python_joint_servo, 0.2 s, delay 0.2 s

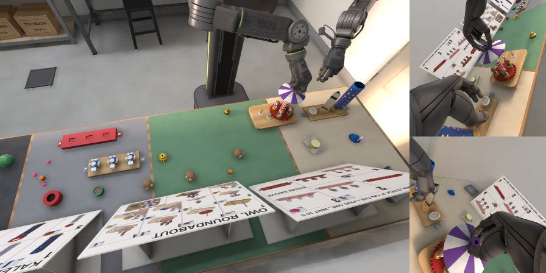R joints 107 16 -104 97 -111 63 -108, 545 54 173, 1 2 -100, 95 30 1, 13, tips 13 24 104, 20 49 106, 4 51 105, -8 36 47, -18 35 43. L joints 118 66 -119 122 79 -47 31, 486 209 150, 0 0 -100, -86 51 -1, 26, tips 13 -20 105, 20 -58 105, 5 -59 105, -9 -34 55, -18 -34 49. Torso joints 632. Base. Camera 977 -424 726, -48 14 -87, 24 97 3
right.servo_j([1.868, 0.275, -1.810, 1.686, -1.932, 1.100, -1.881])
right.gripper.move(0.013)
right.move_thumb(0.013, 0.024, 0.104)
right.move_index(0.020, 0.049, 0.106)
right.move_middle(0.004, 0.051, 0.105)
right.move_ring(-0.008, 0.036, 0.047)
right.move_little(-0.018, 0.035, 0.043)
left.servo_j([2.058, 1.152, -2.085, 2.132, 1.380, -0.827, 0.535])
left.gripper.move(0.026)
left.move_thumb(0.013, -0.020, 0.105)
left.move_index(0.020, -0.058, 0.105)
left.move_middle(0.005, -0.059, 0.105)
left.move_ring(-0.009, -0.034, 0.055)
left.move_little(-0.018, -0.034, 0.049)
torso.move(0.632)
base.move(0.000, 0.000, 0.000)

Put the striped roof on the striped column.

right.servo_j([1.860, 0.280, -1.818, 1.699, -1.963, 1.089, -1.859])
right.gripper.move(0.000)
right.move_thumb(0.014, 0.043, 0.098)
right.move_index(0.018, 0.038, 0.102)
right.move_middle(0.004, 0.044, 0.102)
right.move_ring(-0.008, 0.035, 0.047)
left.move_thumb(0.012, -0.019, 0.105)
